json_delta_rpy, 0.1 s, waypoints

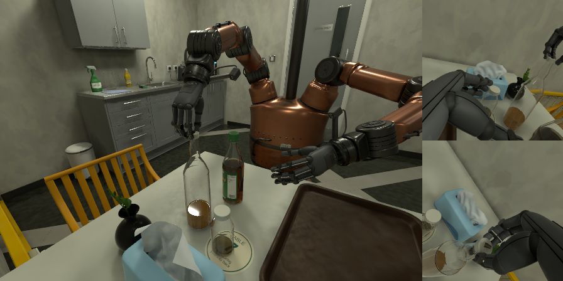R 723 -37 274, 0 0 -100, 99 17 0, 19, tips 13 22 105, 18 55 106, 3 53 105, -11 48 102. L 621 145 200, 8 -93 -35, -100 -9 0, 81, tips 13 11 103, 18 -89 104, 3 -90 106, -11 -90 103. Camera 1037 244 426, -75 -54 -39, -58 82 -3

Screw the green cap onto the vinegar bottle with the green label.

{"right": {"position": {"x": 1.0, "y": -0.2, "z": 0.3}, "grip": 0.06, "thumb": {"thumb_x": 1.9, "thumb_y": 15.0, "thumb_z": -4.0}, "index": {"index_x": -0.5, "index_y": -10.3, "index_z": -2.9}, "middle": {"middle_x": 0.2, "middle_y": -2.8, "middle_z": -0.8}, "ring": {"ring_x": 0.0, "ring_y": 0.3, "ring_z": 0.0}}, "left": {"position": {"x": 0.0, "y": 0.5, "z": -0.3}, "rotation": {"roll": 0.0, "pitch": 0.0, "yaw": 0.3}, "thumb": {"thumb_x": 0.3, "thumb_y": 0.7, "thumb_z": 0.1}, "index": {"index_x": -0.1, "index_y": 0.0, "index_z": 0.2}, "middle": {"middle_x": 0.1, "middle_y": -0.1, "middle_z": -0.4}, "ring": {"ring_x": 0.2, "ring_y": 0.7, "ring_z": 0.1}}}
